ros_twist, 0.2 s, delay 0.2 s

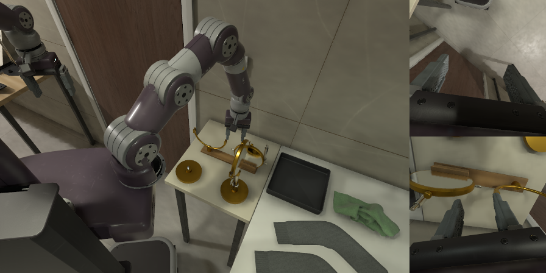R 324 -513 158, 0 1 -100, 23 97 1, 50. L 338 91 419, 0 0 -100, 0 100 0, 94. Base. Camera -332 -322 891, 67 -7 -74, -10 -100 0

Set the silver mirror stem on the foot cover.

right_twist: {linear: {x: -0.050, y: -0.229, z: 0.027}, angular: {x: 0.01, y: 0.00, z: -0.23}}
right_gripper: {position: 0.050}
left_twist: {linear: {x: 0.000, y: 0.000, z: 0.000}, angular: {x: 0.00, y: 0.00, z: 0.00}}
left_gripper: {position: 0.094}
cmd_vel: {linear: {x: 0.000, y: 0.000}, angular: {z: 0.00}}
